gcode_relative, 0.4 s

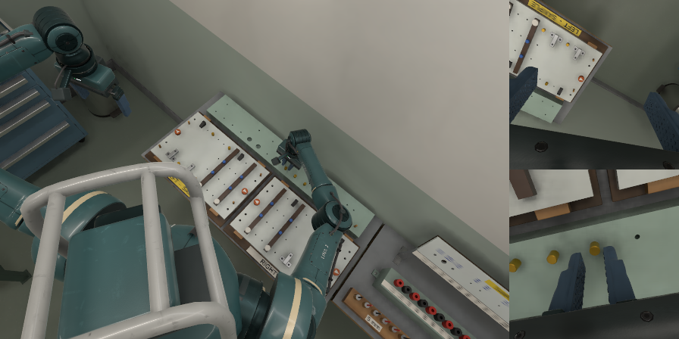R 575 -123 43, 0 0 -100, 32 95 0, 21. L 339 361 445, 0 0 -100, 0 100 0, 110. Base. Camera 67 -99 1047, 40 8 -91, 39 -92 9

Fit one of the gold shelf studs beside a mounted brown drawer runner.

T1 G91 G1 X0.4 Y0.3 Z-15.5
